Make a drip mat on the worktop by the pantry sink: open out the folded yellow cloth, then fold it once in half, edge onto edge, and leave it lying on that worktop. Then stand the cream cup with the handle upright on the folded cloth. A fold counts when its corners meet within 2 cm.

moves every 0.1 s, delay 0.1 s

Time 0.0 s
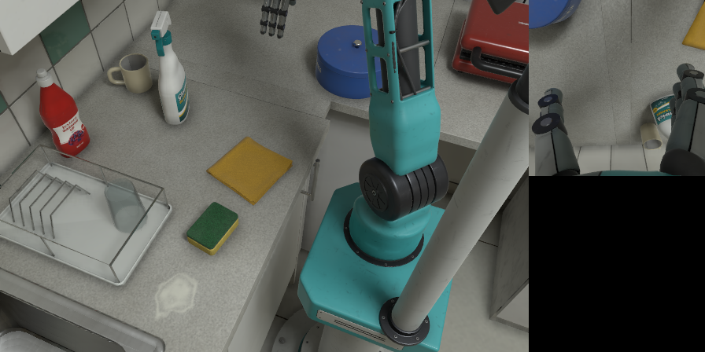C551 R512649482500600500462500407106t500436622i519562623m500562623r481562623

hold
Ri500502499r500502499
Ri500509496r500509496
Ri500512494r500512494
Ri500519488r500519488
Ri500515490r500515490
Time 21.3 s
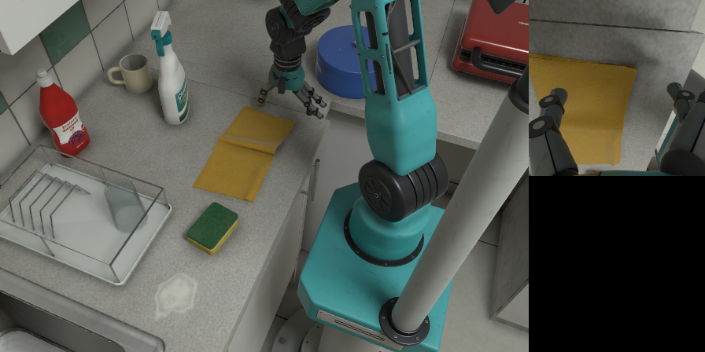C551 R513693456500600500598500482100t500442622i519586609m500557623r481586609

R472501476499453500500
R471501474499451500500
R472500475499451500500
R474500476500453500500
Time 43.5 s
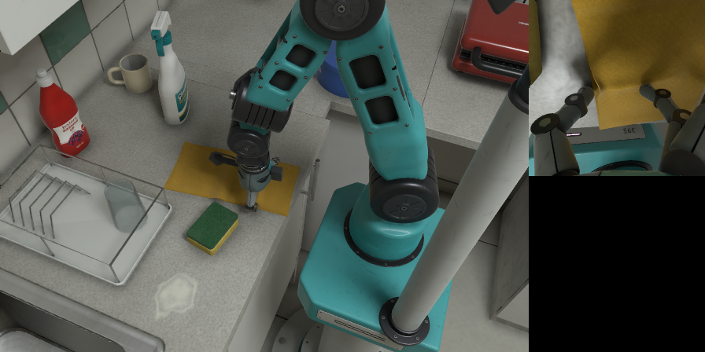C551 R499702399505599513525486596045t500469621i519586608m500529623r481586608

hold
Rt500501500m500498500
Rt500505500m500495500
Rm500495500
Rt500505500m500495500
Rt500505500m500494500
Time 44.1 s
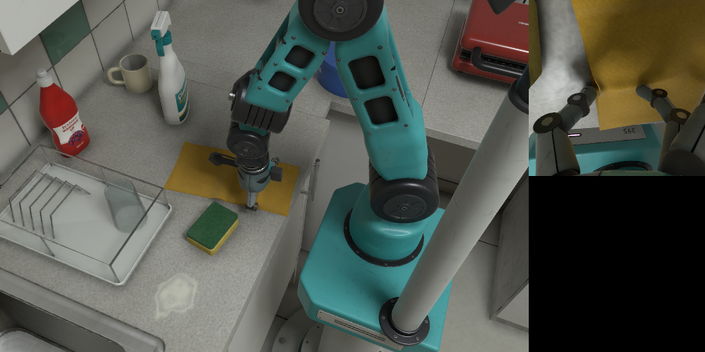C551 R499702399505599513525486596037t500473622i519586608m500525623r481586608

Rt500505500m500494500
Rt500505500m500494500
Rt500505500m500494500
Rt500505500m500494500
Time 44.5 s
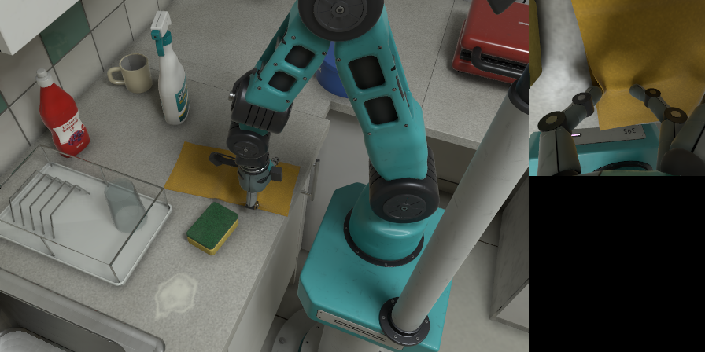C551 R499702399505599513525486596026t500478622i519586608m500518623r481586608

Rt500505500m500494500
Rt500505500m500494500
Rt500505500m500494499
Rt500504500m500494499
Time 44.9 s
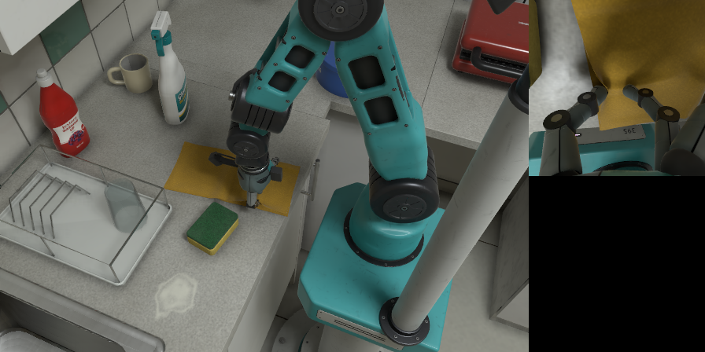C551 R499702399505599513525486596014t500483622i519586608m500512624r481586608

Rt500505500m500494500
hold
Rt500505500m500495500
Rt500505500m500495500
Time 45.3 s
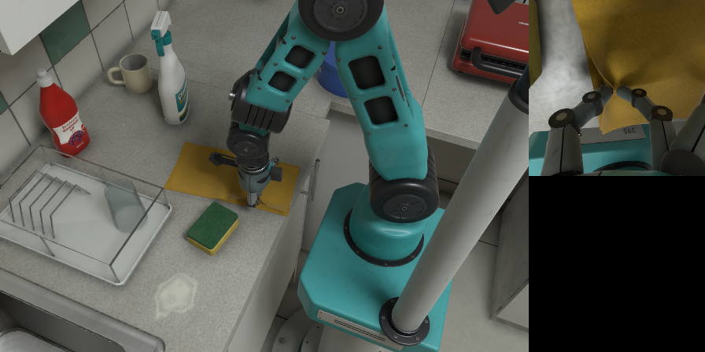C551 R499702399505599513525486596003t500488622i519586608m500506623r481586608

Rm500494500
Rt500505500
Rt500506500
hold
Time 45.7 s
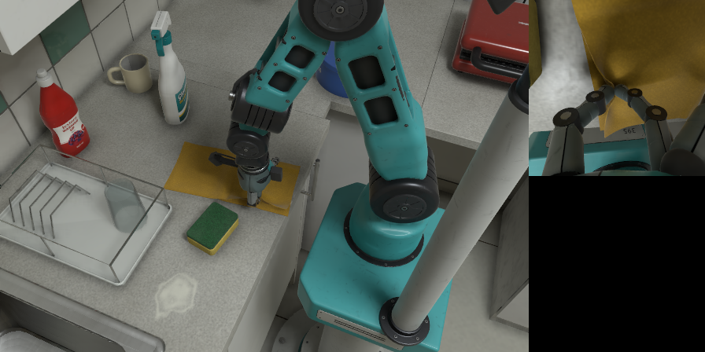C551 R499702399505599513525486596000t500490623i519586608m500504625r481586608

Rt500507499
Rt500508496i500499501m500486493r500499501
Rt500518490i500496503m500472482r500496503
Rt500526483i500495504m500461469r500495504
Rt500525483i500495504m500463468r500495504
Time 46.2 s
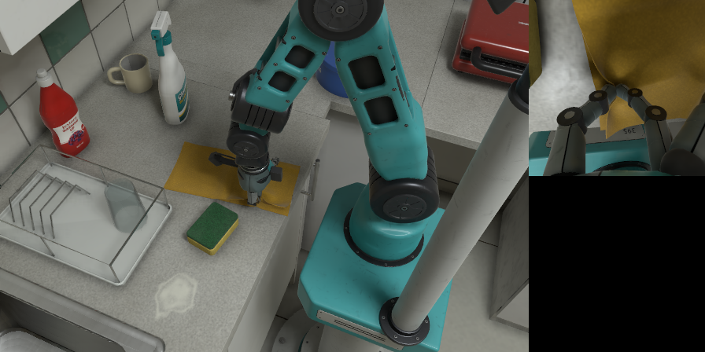C551 R499702399505599513525486596000t500494622i519585609m500501624r481585609

Ri500495504r500495504
R500501500i500495504m500462467r500495504
Rt500523485i500494504r500494504
Ri500494504r500494504
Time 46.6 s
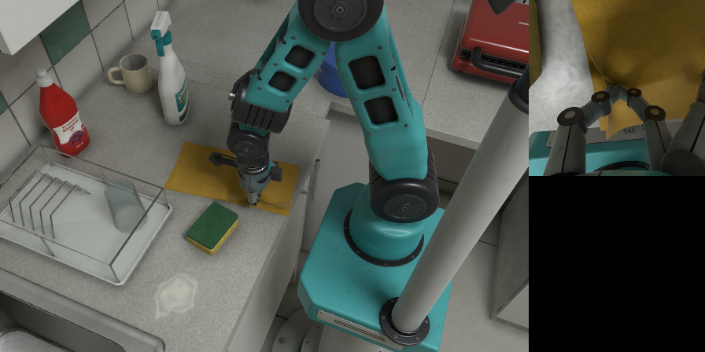C551 R499703399505599513525486596000t500496620i519579614m500503625r481579614

Ri500494504r500494504
Ri500494503r500494503
R500501500i500495503r500495503
Ri500496502r500496502
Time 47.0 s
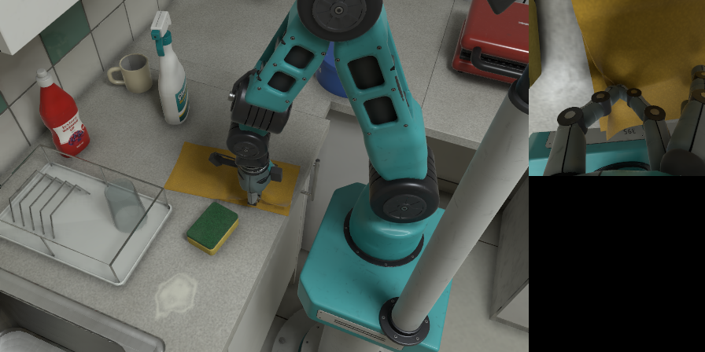C551 R499703399505599513525486596000t500496620i519572619m500503625r481572619

Ri500496502r500496502
Ri500498501r500498501
R500501500i500498501r500498501
hold
hold
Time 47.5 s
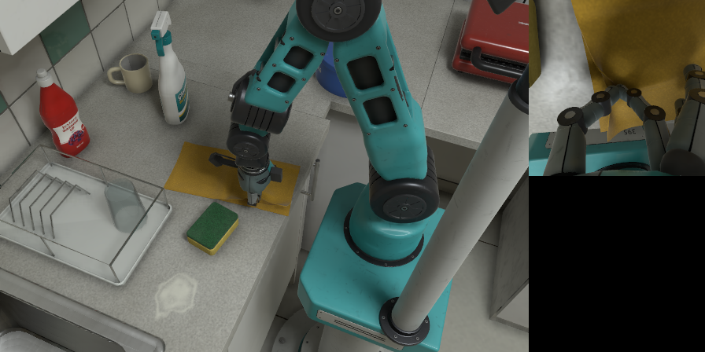C551 R499703399505599513525486596000t500496620i519567621m500503625r481567621

Ri500499500r500499500
hold
Ri500499500r500499500
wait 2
R500499500
R501498500
R501497501
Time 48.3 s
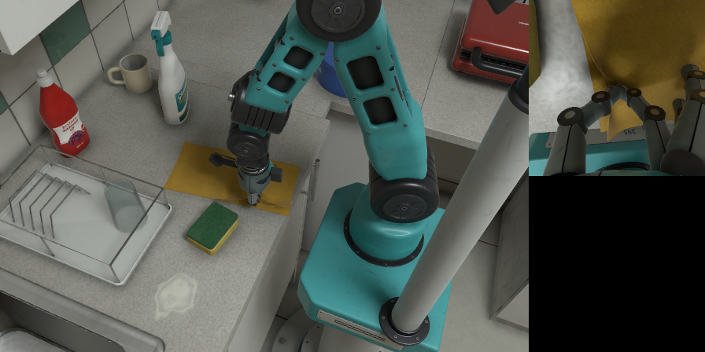C551 R499703399505599513525486596000t500496620i519565622m500503625r481565622

R500496501
R500495501500500501500
R500495501
R500496501
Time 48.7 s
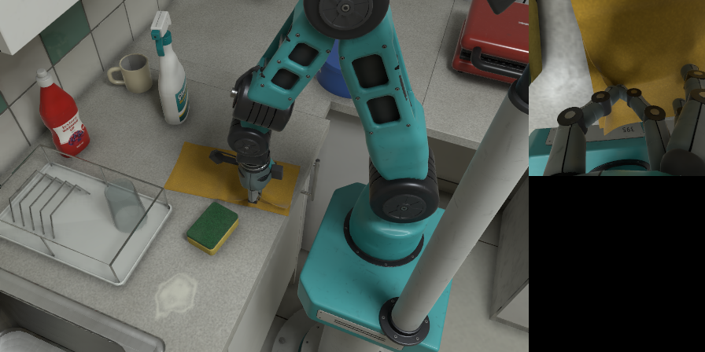C551 R499701399504599513525486596000t500496620i519565622m500503625r481565622

R500498501
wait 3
Rt500504499i500505498m500491494r500505498
Rt500502499m500493495
Rt500500499i500506497m500496496r500506497
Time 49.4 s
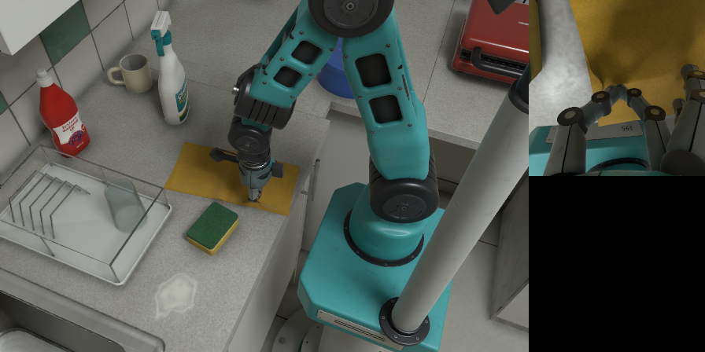C551 R499700400504599513525486596000t500496621i519566621m500504625r481566621

Rt500503498i500503499m500491495r500503499
Rt500502499i500501499m500494497r500501499
R500498500499491500500t500500499i500501499m500497498r500501499
R500494499495474500500t500489501i500506496m500509500r500506496
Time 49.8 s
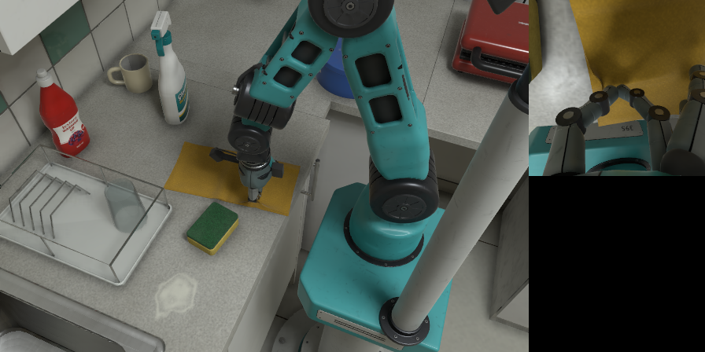C551 R499700399504599513524486596000t500494621i519571619m500505624r481571619

R500493498492462499500t500477501i500511493m500523500r500511493
R500496498494456498500t500474501i500511492m500527500r500511492
R499499498496454498500t500479500i500510492r500510492
R499500498496454499500i500506495r500506495
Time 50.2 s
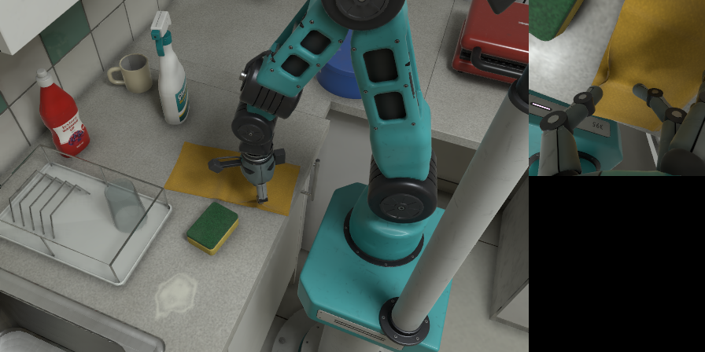C551 R499698399500600506468495594037t500475622i519581612m500526624r481581612

R499501498496455499500t500494499m500504499
R500501498497455499500
R500503498498457499500
R499508499498463499500t500501500m500499499
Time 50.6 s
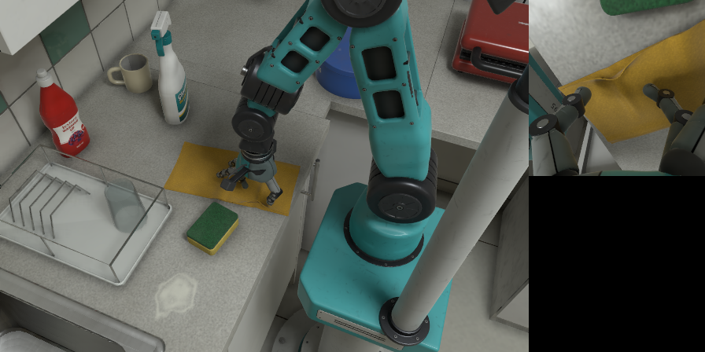C551 R498698398499600501416499554051t500466621i519586609m500533623r481586609

R499512499499474499500m500499500
R500511500500488499500
R500508500500496499500
R500504500
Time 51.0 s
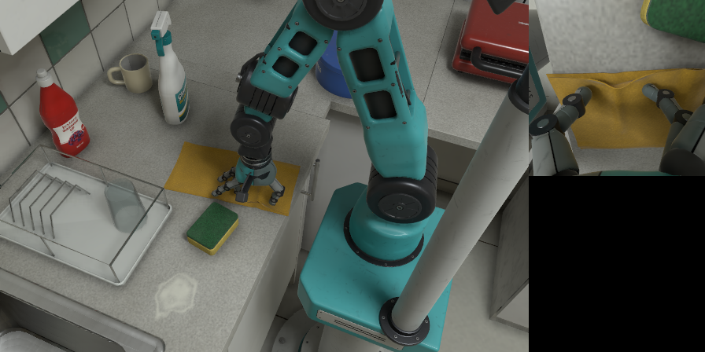C551 R498703397501600500403501525050t500467621i519586609m500532623r481586609

hold
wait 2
Rt500503500m500497500
Rt500505500m500495500
hold
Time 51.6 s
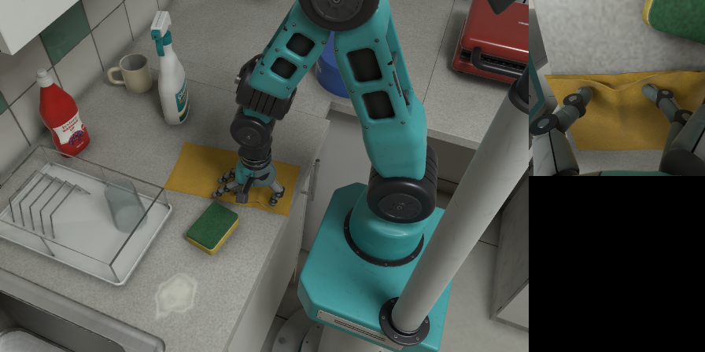C551 R498703397501600500403501525048t500468621i519586609m500531623r481586609

Rt500505500m500495500
Rt500504500m500495500
Rt500505500m500495500
Rm500495500
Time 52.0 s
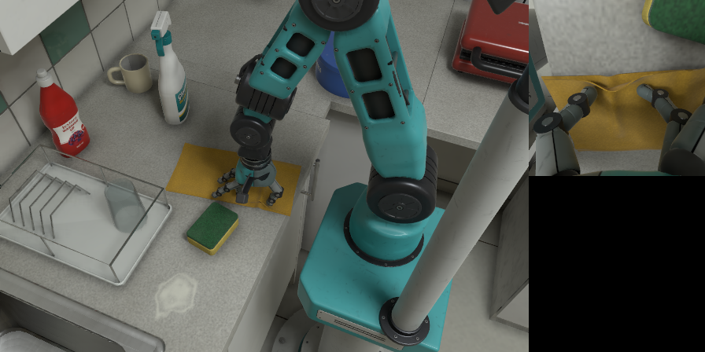C551 R498703397501600500403501525038t500473621i519586609m500526623r481586609

Rt500505500m500495500
Rm500495500
Rt500505500m500495500
Rt500504500m500495500
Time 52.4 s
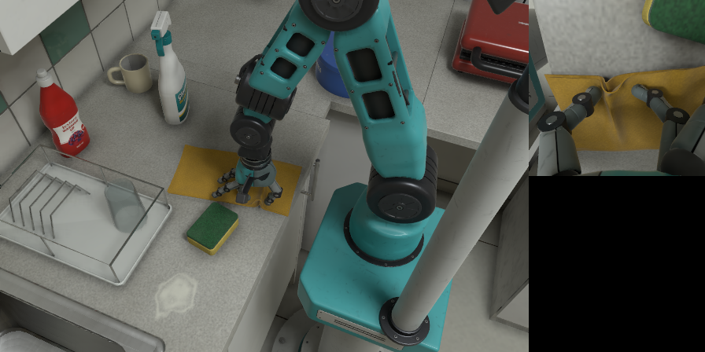C551 R498703397501600500403501525028t500478621i519586609m500520623r481586609

Rt500504500m500495500
Rt500504500m500495500
Rt500504500m500495500
Rt500504500m500495500
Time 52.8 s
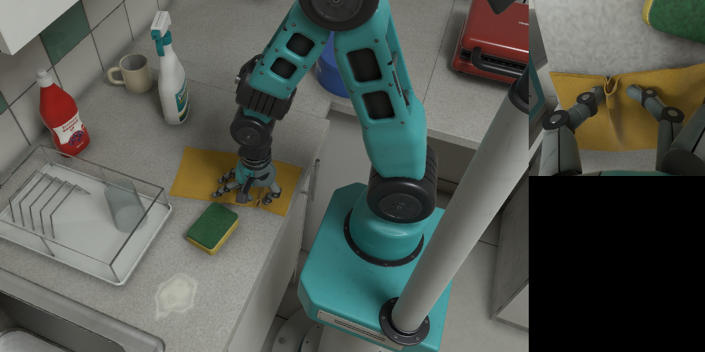C551 R498703397501600500403501525018t500482621i519586609m500515623r481586609

Rt500504500m500495500
Rt500504500m500495500
Rt500504500m500495500
Rt500504500m500495500
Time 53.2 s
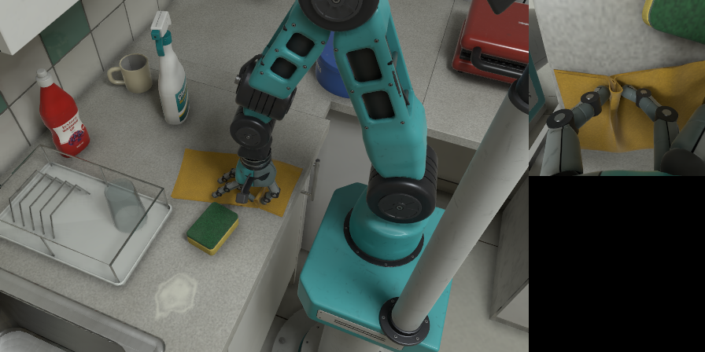C551 R498703397501600500403501525009t500486621i519586609m500510623r481586609

Rt500504500m500495500
Rt500504500m500495500
Rt500505500m500494500
Rt500505500m500493499
Rm500498499
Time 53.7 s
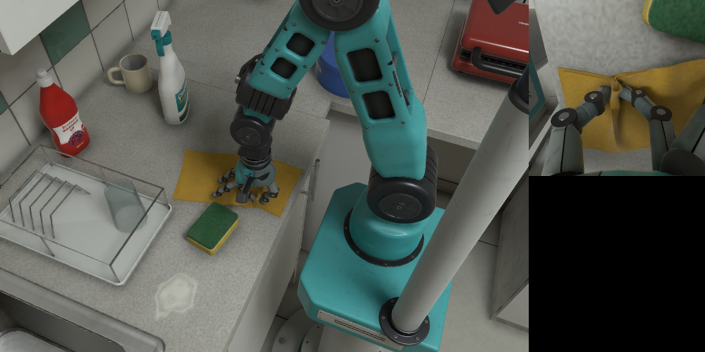C551 R498703397501600500403501525003t500489622i519586609m500506624r481586609

Rt500511495i500499501m500483491r500499501
Rt500521489i500495504m500470480r500495504
Rt500528482m500461468
Ri500495504m500461469r500495504
Rt500527483i500495504r500495504
